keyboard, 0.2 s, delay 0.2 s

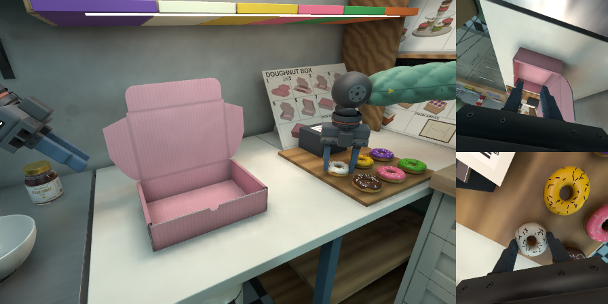R 294 320 592, 0 100 0, 95 0 -32, 54. L -266 171 375, 61 76 21, -44 10 89, 33. Base. Camera 354, -2 40 91, 100 4 0

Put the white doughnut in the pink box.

R> r3
